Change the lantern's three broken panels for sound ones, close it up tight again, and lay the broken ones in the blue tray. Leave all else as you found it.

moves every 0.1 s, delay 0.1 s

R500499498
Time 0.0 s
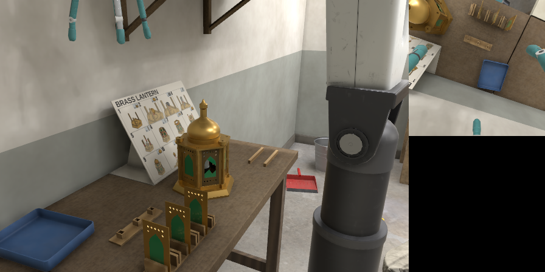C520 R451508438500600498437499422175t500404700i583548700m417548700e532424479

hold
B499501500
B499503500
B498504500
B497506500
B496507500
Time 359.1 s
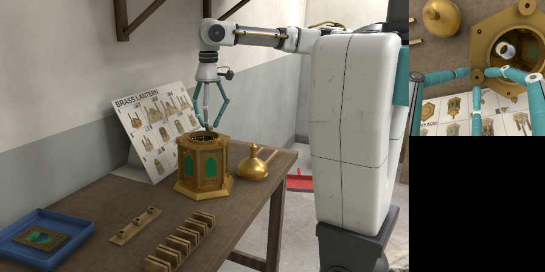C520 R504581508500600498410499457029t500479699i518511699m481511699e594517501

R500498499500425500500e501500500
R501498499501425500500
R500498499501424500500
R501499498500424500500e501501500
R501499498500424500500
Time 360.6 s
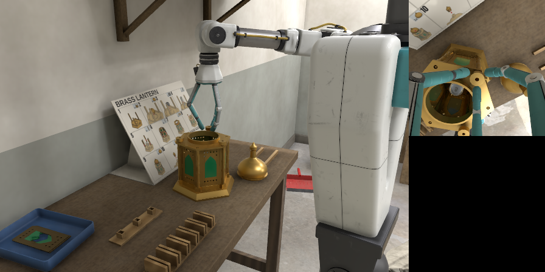C520 R502583506501600501600499497029t500479699i518511699m482511699e595518501

Rt500504500i496497500m503498500
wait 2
Rt500504500i496497500m503498500
Ri501500500
Rt500501500i498499499m502499500
Rt500505498i491495497m507496498
Rt500507497i487493495m511494496
R500499499500513500500i489493496
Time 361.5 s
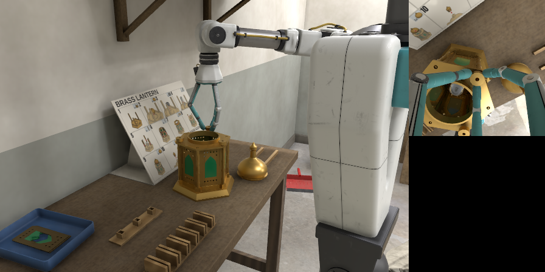C520 R502583506501600501600499497021t500484699i514509699m484509699e595518501

R500499499500537499500m510495496e500498500
R501498499500558499500t500507498
R501498499500571499500i489495496
R501498499501575500500
R501498498501576500500t500508498i488495496m510495497e503499499
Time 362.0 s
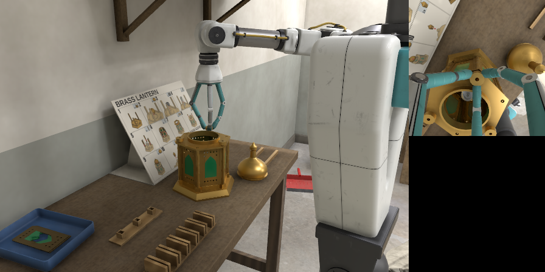C520 R502583507502600500584498446017t500485698i513507699m487508698e595518501

R501498498500576500500t500509497i487493495m512494496
R501498498500576500500t500509497i487493495m512493496
R501499498500577500500i486493495e502499500
R501499498500577499500
R501499498500577499500m513494495
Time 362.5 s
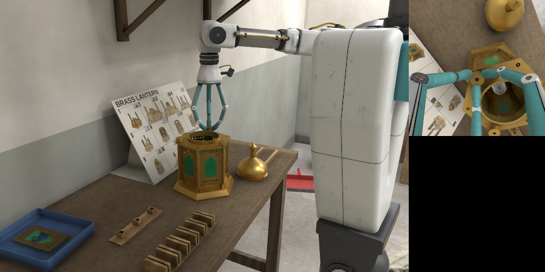C520 R503583508501600498488499401017t500485698i513507699m486507699e595518501

R501498497500576500500
R500499497500576500500e502499500
R500499497500576500500
R500499497499576500500i486491494m515494495
R500499497500576500500
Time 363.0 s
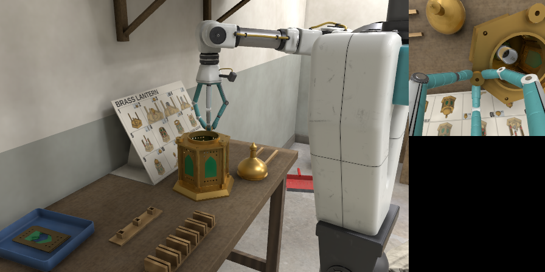C520 R504583508499600498406499467016t500486698i512508699m486507698e595517501

R500499497500577500500e501499500
R500498497500577500500
R499498498500577500500
R499499498500576500500i485491495m515495495
R499499498500576500500e501499500
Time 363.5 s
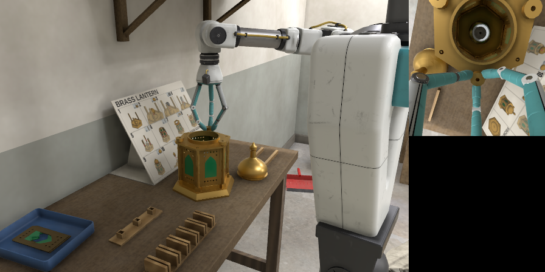C520 R505583507498600499429499570016t500487698i513508699m487507698e595517501

R499499498500576500500
R499499499500576500500
R499499500500577500500
R499499500500577500500e500500500
R499499500500577500500
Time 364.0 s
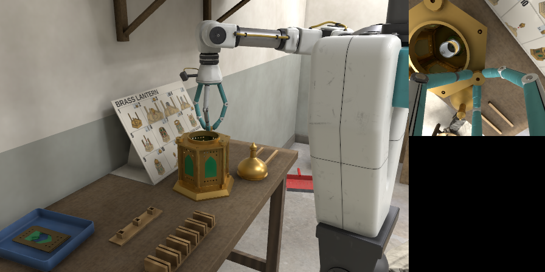C520 R504583505499600501532499595018t500486698i515508700m487508699e595517501

R500499500500563500500
R500499500500539500500
hold
hold
hold
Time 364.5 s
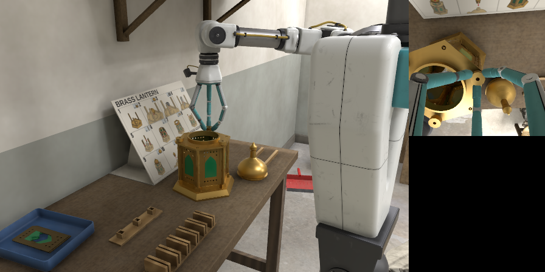C520 R503583505500600501589499545018t500485698i515508700m487508699e595517501

Ri482492493
Rt500507498i487494495m511496496
R501499499501498500500t500502500i495498499m504499499
R501498499501493500500t500499500i501500500m500501500
R501497499501472500500t500499500i502500500m499501500e503497499
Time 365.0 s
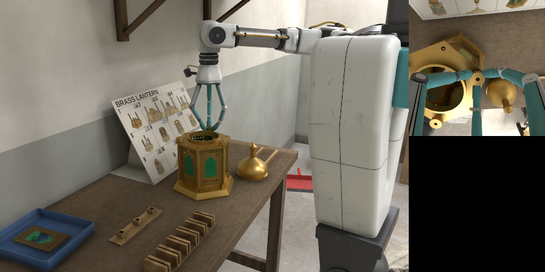C520 R503583505500600502590499544019t500485699i514508699m486508699e595517501

R501496499500450500500t500498500i502501500m499501500
R500496499500433500500t500498500i502501500m499502500
R500497498500427500500
R500498499500425500500
R500497499500424500500e502499500
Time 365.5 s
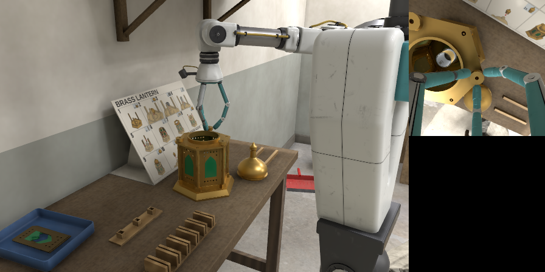C520 R504582506499600502542499591025t500481699i517509700m484510699e595517501

R501497498500424500500i501501500m499500500
R501498498500424500500t500499500
R500498498500424500500t500498500m499500500
R500499498500424500500e501500500
R500498498500424500500
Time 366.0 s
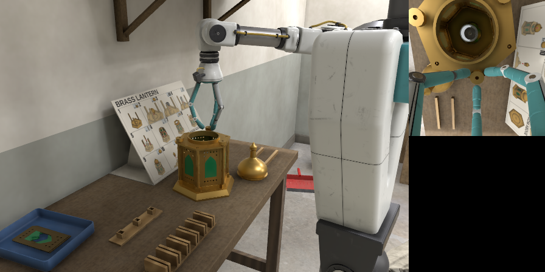C520 R505582507498600500437499578028t500480699i518510700m483510699e595517501

R500498498501424500500
R500498498501424500500
R500499499500425500500e502501500
R500499499500425500500t500499501
R500499499500425500500
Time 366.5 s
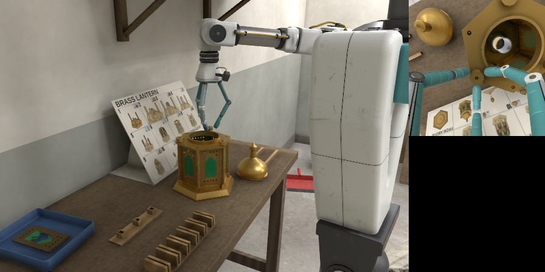C520 R504581508499600498402499478028t500479699i518511700m482510699e595517501

R500499498500424500500m499500500
R500498498500424500500e501500500
R500498498501424500500
R500498498501424500500
R501499498500424500500
